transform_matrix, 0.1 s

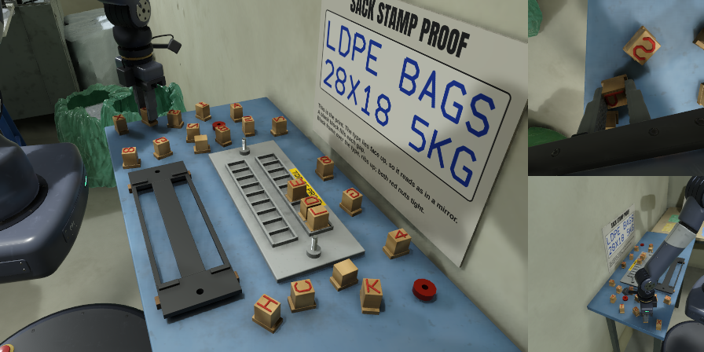R 279 315 38, 0 0 -100, 61 -79 0, 25. Camera 387 -552 460, 15 80 -59, 98 -18 -1
matrix: 0.793 0.609 -0.001 0.279 0.609 -0.793 0.002 0.315 0.000 -0.002 -1.000 0.038; gripper: 0.025

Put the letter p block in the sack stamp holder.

matrix: 0.798 0.602 -0.001 0.281 0.602 -0.798 0.001 0.315 -0.001 -0.001 -1.000 0.065; gripper: 0.014
